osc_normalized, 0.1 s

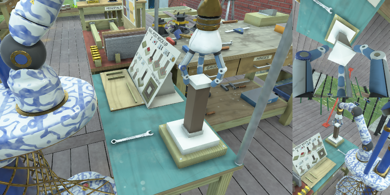R 541 -158 1050, 1 0 -100, 100 0 1, 73, tips 0 -44 147, 38 22 146, -38 22 147. Base. Camera 224 -611 1349, 25 78 -57, 95 -31 -2

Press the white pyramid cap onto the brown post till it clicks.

[-0.023, 0.000, 0.087, 0.000, 0.000, 0.000, -0.02, 0.000, 0.000, 0.000, 0.000, 0.000, 0.000, 0.000, 0.000, 0.000, 0.000, 0.000, 0.000]
